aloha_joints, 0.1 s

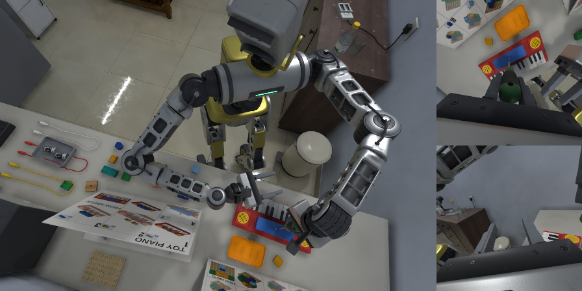R joints 40 52 -59 114 143 -37 96, 367 -19 216, 0 100 -6, 100 0 0, 54. L joints 103 2 -96 60 -76 92 -19, 510 -23 251, 0 0 -100, -97 -23 0, 32. Torso joints 404. Base. Camera 477 -294 937, -37 16 -92, 27 96 6
[1.802, 0.026, -1.671, 1.044, -1.323, 1.608, -0.330, 0.30, 0.691, 0.916, -1.030, 1.997, 2.494, -0.644, 1.673, 0.49, 0.404, 0.000, 0.000, 0.000]

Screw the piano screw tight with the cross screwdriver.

[1.816, 0.025, -1.696, 1.045, -1.299, 1.593, 0.173, 0.21, 0.690, 0.916, -1.030, 1.997, 2.494, -0.644, 1.672, 0.49, 0.404, 0.000, 0.000, 0.000]
